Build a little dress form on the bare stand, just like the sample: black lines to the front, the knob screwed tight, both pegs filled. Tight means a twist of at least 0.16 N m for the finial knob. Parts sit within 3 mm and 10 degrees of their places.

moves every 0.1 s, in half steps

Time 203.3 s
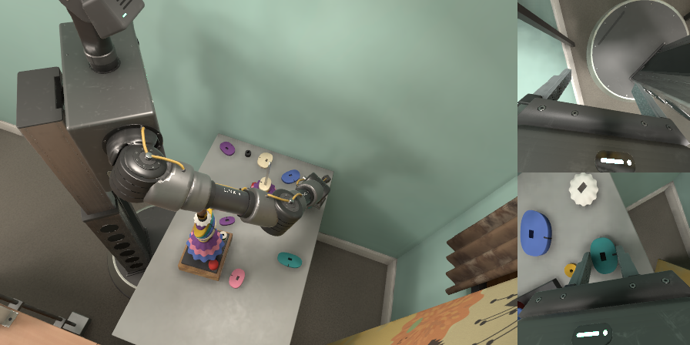C557 R580798409521593530583500444044e533701346 L409848445535593489434516426110e349731455

R455452417500524500500
R445468403501542502500
R445480401501556502500
R448488406500562500500
R452494413500566500500
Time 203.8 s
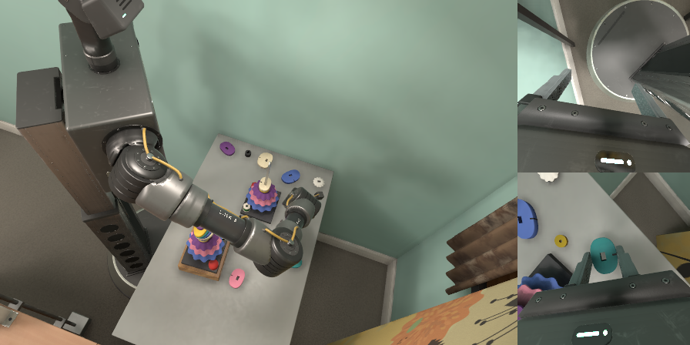C557 R569790389529593523563500422044e529699318 L409848444535593489434516426110e349731455

R452496411500566500500
R452498411500566500500
R452500411500564500500
R452500411498564501500
R452502413498564501500
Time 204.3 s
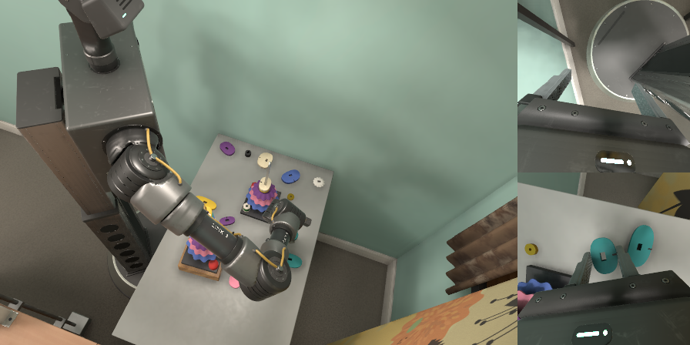C557 R557790367537593505512500401044e522701305 L409848444535593489434516426110e349731455

R450504412498566501500
R447508410498566501500
R444512407498564501500
R438516400498558501500
R435524395500542500500
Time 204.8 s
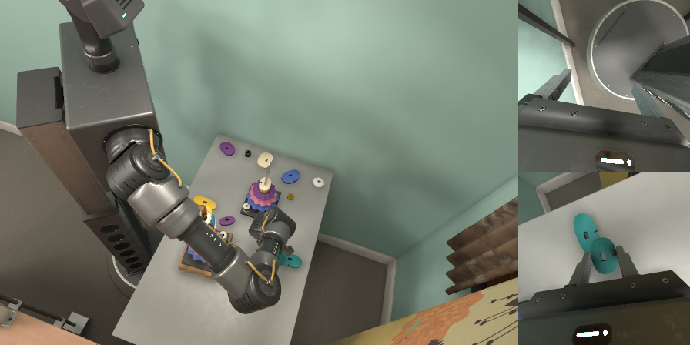C557 R543791343533593482454500411044e515703297 L409848444535593489434516426110e349731455

R438532400500524500500e452482430
R458544435
R482552472
R497542497
R501524502500500500514
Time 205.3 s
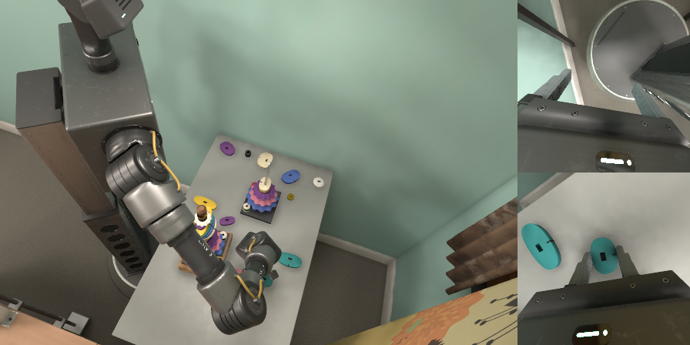C557 R534802329531593479445500417044e507703288 L409848444535593489434516426110e349731455

R501508502500500500513
hold
hold
hold
hold
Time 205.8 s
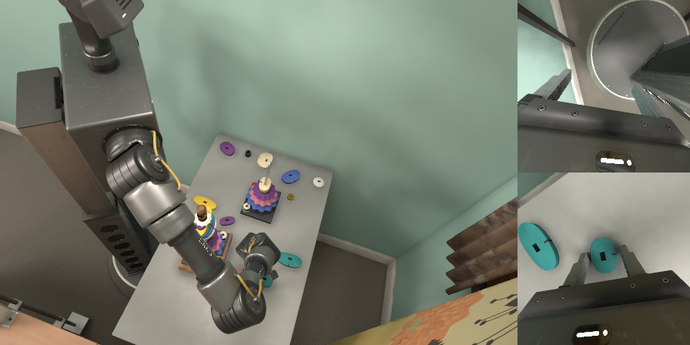C557 R534803329531593479445500417057e507704288 L409848444535593489434516426110e349731455

R497488503
R493476504
R486456508503500505500
R482444511510500516505
R484452510522500536500
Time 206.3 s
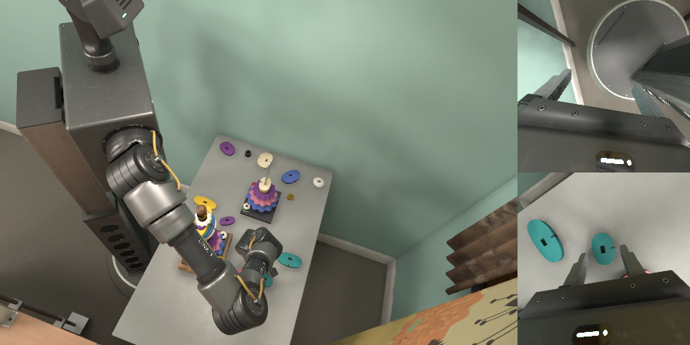C557 R531795331527595482445500417057e508700287 L409848444535593489434516426110e349731455

R487470507533500553500
R493480506540502564500
R497484503544502565500
R502486501544500565500
R502488499544500565500e540502541
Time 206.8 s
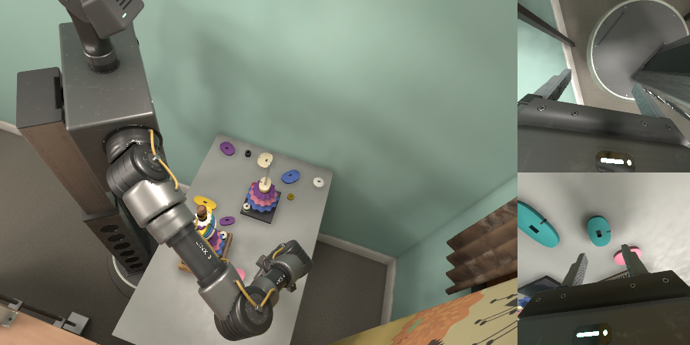C557 R530790331479597513445499417062e510692283 L409848444535593489434516426110e349731455

R504490501541500560504e557506566
R506494500534502549500e563508581
R508498500524502535497
R508502498514502521500
R506502498
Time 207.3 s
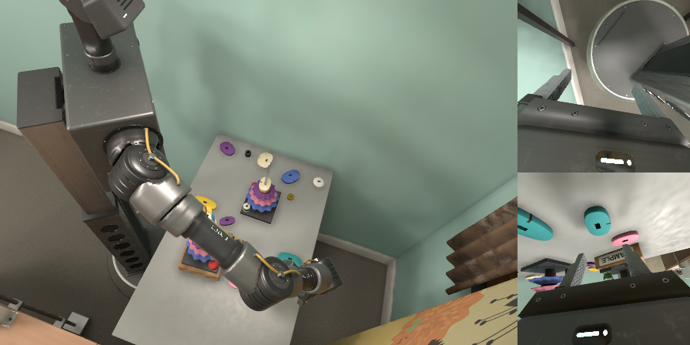C557 R531789331447577535444500417066e523695301 L409848444535593489434516426110e349731455

R501502498
hold
hold
hold
hold
hold
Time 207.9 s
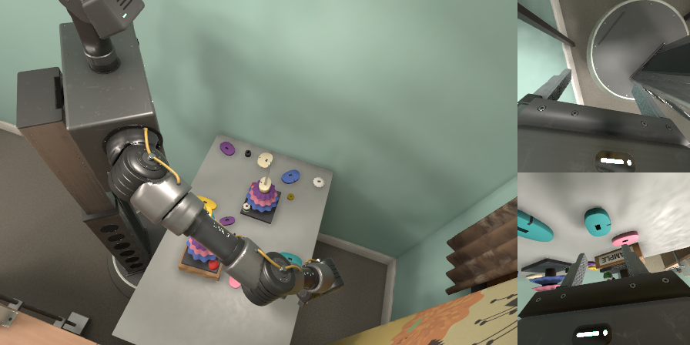C557 R531789331445575536444500417063e523696302 L409848444535593489434516426110e349731455

R500512500e504500509
R500526500e508506521
R500546500500498500500e511520541
R502558499e510532555
R502552499e508534554
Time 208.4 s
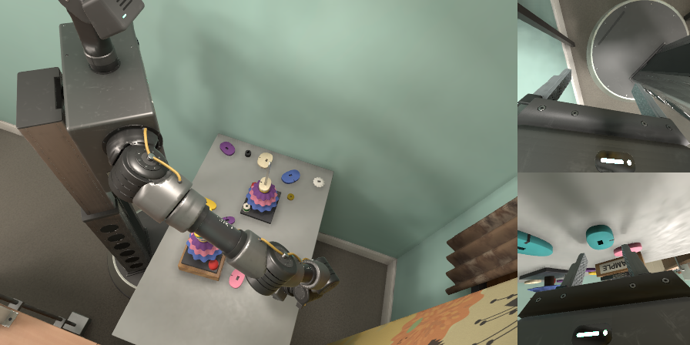C557 R531797331445575536445500417063e525699310 L409848444535593489434516426110e349731455

R502536499e502526539
R500522500e498516523
Re499508511
hold
R500500500
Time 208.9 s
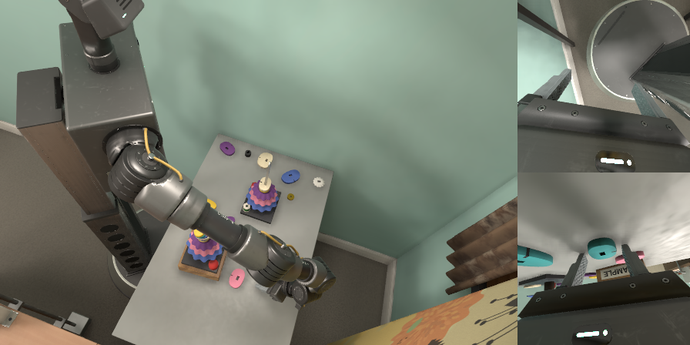C557 R532803331445575536445500417063e526703316 L409848444535593489434516426110e349731455

hold
R500500500500500500479
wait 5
R500500500500500500497
hold
hold
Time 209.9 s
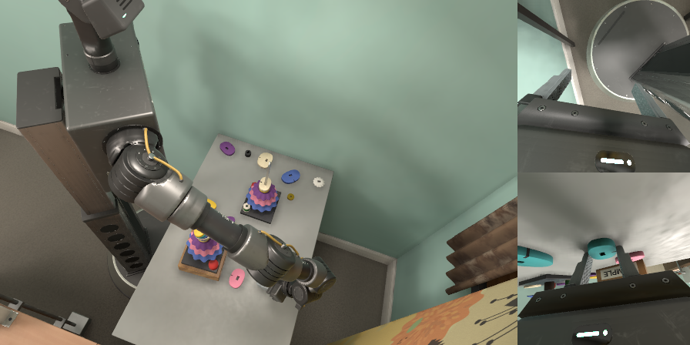C557 R532803331445575536445500417044e526703316 L409848444535593489434516426110e349731455

R500486500
R500468500
R502436501
R501408504500502500500e495422412
R509382510500510500500e489406406
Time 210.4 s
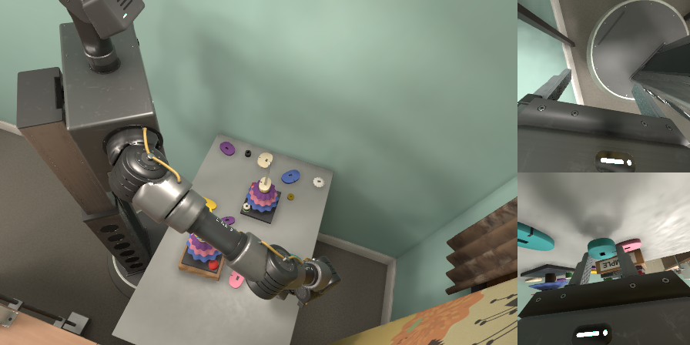C557 R532792331445576536445500417044e525694304 L409848444535593489434516426110e349731455

R511370520500518500500e482404410
R518366530502530499500e471418413
R523370539502542501500
R530372550502550501500
R532378560501554502500
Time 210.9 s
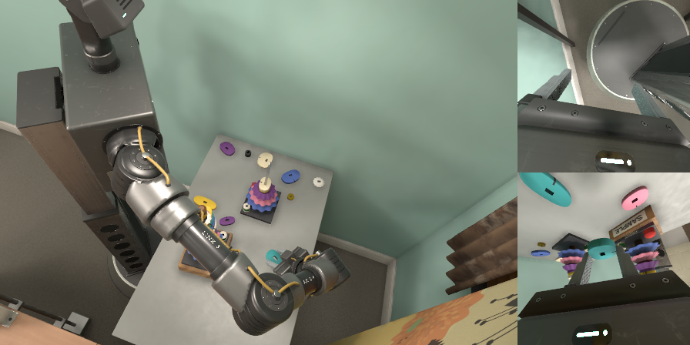C557 R537760339458576549424500435044e517675283 L409848444535593489434516426110e349731455

R533382572501556502500
R534388582502556501500
R530396591502556501500
R524404599502556501500
R514412608502556499500
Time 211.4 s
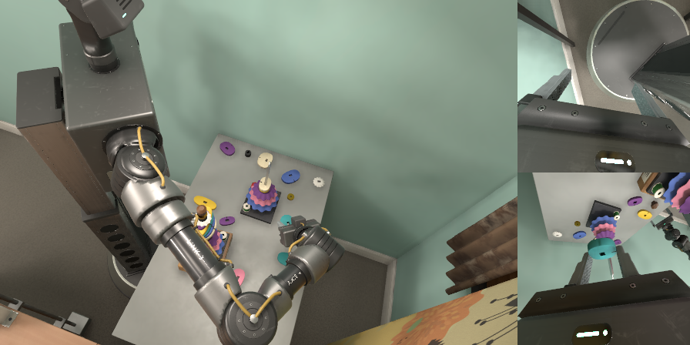C557 R545734359485576563403500477044e509668274 L409848444535593489434516426110e349731455

R503422613502556499500
R486436618502556499500
R472450619502554501500
R455468618502546501500
R445484614500536500500e584510598
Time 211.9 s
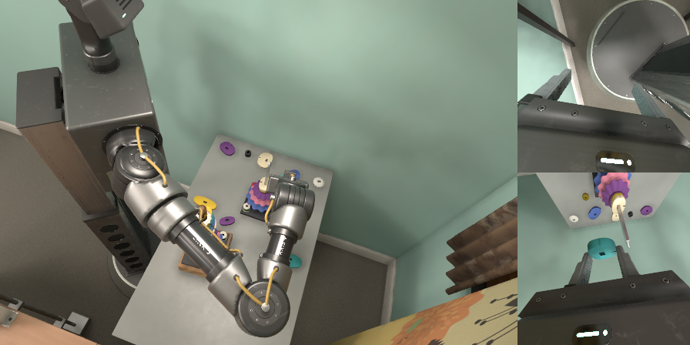C557 R540719387514576564402500522044e518670283 L409848444535593489434516426110e349731455

R444506608500522500500e583516610
R454520593e566520609
R468526568
R484522541
R494514518
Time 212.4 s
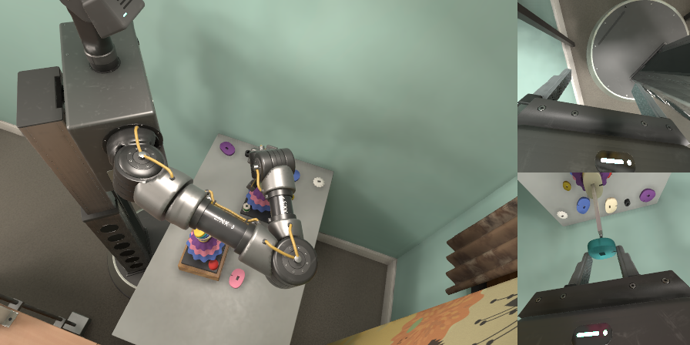C557 R531722407521576562405500531044e533674306 L409848445535593489434516426110e349731455

hold
hold
R498498501
hold
hold
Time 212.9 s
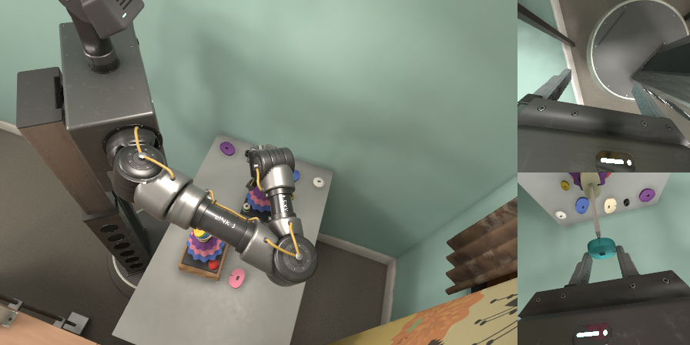C557 R530723409520576562405500531044e533675307 L409848444535593489434516426110e349731455

hold
R500500500500502500500
hold
R502504499
R504508499
R504512499
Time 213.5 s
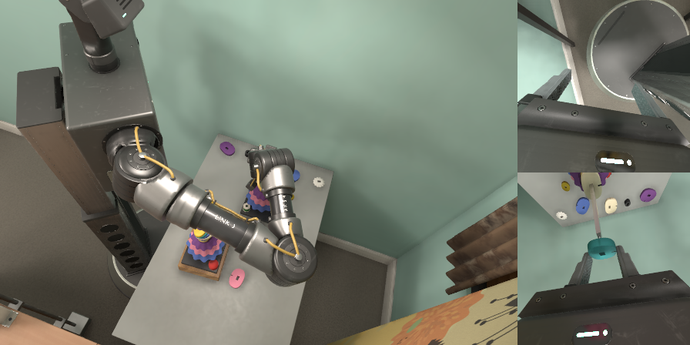C557 R531724409521576562405500532044e533676307 L409848444535593489434516426110e349731455

R500512500
R500514500
R500512500
R500512500
R500512500
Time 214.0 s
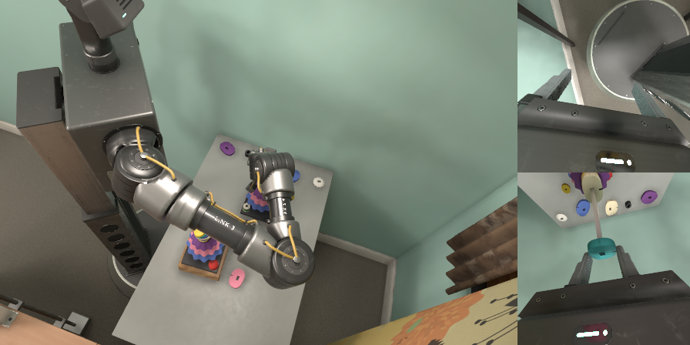C557 R531727409521576562405500532044e532678306 L409848444535593489434516426110e349731455

R500512500
R500512500
R500512500
R500514500
R500512500
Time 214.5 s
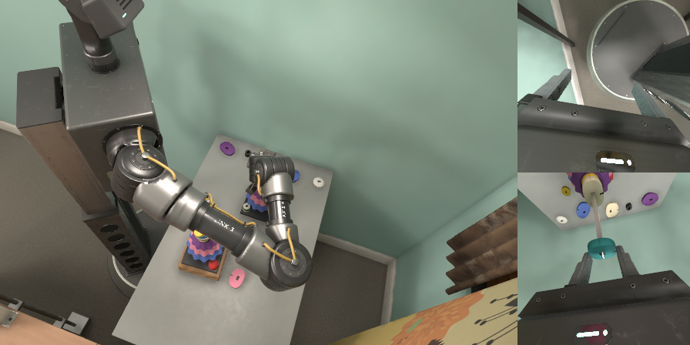C557 R531731409521576562405500532044e531681306 L409848444535593489434516426110e349731455

R500508500
hold
hold
hold
R498512501
R498528501
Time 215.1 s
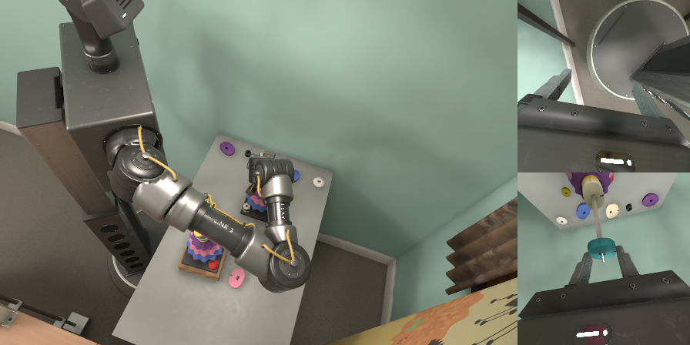C557 R531732409521576562405500532044e530682305 L409848444535593489434516426110e349731455

R500556500
R500580500
R500598500
R500600500e461564485
R500586500
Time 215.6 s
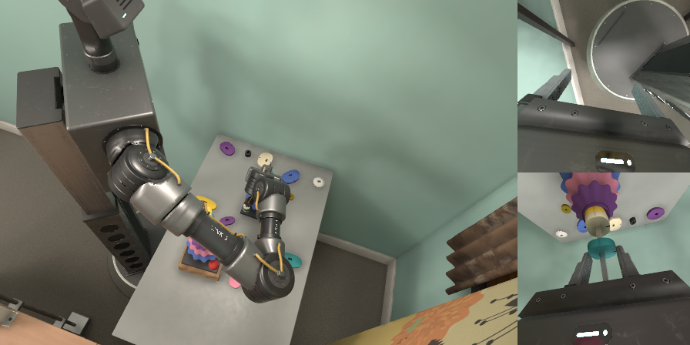C557 R531754409521576562405500532044e523696303 L409848444535593489434516426110e349731455

R499564498
R500538500
R500520500502500499513
hold
hold
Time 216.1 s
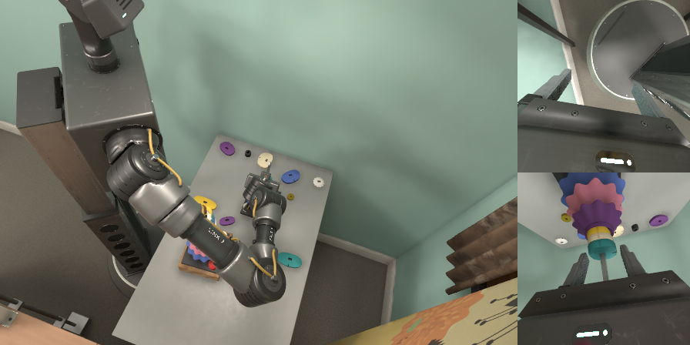C557 R531761409521575562405500532057e519702301 L409848444535593489434516426110e349731455

hold
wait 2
R496488493
R492476479
R485464452
R478464425500494500505
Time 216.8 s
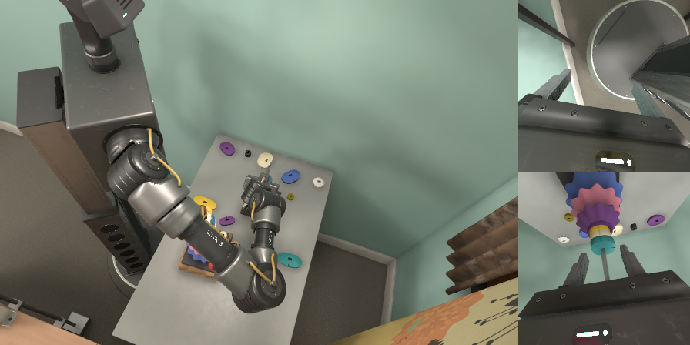C557 R529756403521575562405500532057e518699297 L409848445535593489434516426110e349731455

R469484399500476500500
R465512383500452500512
R462532380500432500500
R463540384501420502511
R462548386501414502500
